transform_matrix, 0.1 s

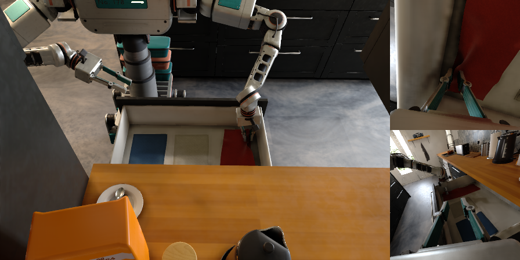R 431 31 1035, 23 90 -36, 97 -26 -2, 36. L 443 559 730, 0 14 -99, 3 -99 -14, 16. Camera 1275 317 1791, -63 -1 -77, -1 100 0
right matrix: 0.107 0.966 0.233 0.431 0.348 -0.256 0.902 0.031 0.931 -0.016 -0.364 1.035; gripper: 0.036
left matrix: 0.999 0.032 -0.004 0.443 0.032 -0.989 0.144 0.559 0.001 -0.145 -0.990 0.730; gripper: 0.016

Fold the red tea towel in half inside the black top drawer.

right matrix: 0.109 0.966 0.233 0.431 0.348 -0.256 0.902 0.031 0.931 -0.017 -0.364 1.036
left matrix: 0.999 0.032 -0.003 0.443 0.032 -0.989 0.145 0.563 0.002 -0.145 -0.989 0.731
